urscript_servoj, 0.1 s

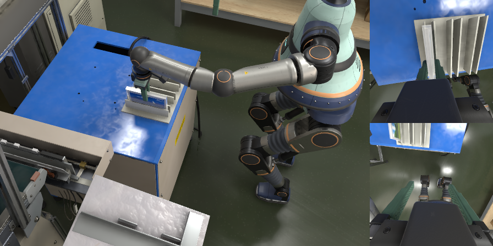R joints 118 -11 -74 52 -73 114 -109, 403 81 413, 0 0 -100, 0 -100 0, 80. L joints 79 29 -74 41 83 -88 10, 599 295 104, 1 -12 -99, 0 -99 12, 14. Torso joints 254. Camera 242 1138 1172, 14 -58 -81, -96 -28 4
servoj([2.0614, -0.1967, -1.2889, 0.9005, -1.2762, 1.9929, -1.9095]) # right
rq_move(0) # right
servoj([1.3851, 0.5032, -1.2932, 0.7116, 1.4447, -1.5403, 0.1822]) # left
rq_move(210) # left
set_torso([0.254])

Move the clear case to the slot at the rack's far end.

servoj([1.3862, 0.5021, -1.2950, 0.7106, 1.4401, -1.5425, 0.1830]) # left
rq_move(219) # left
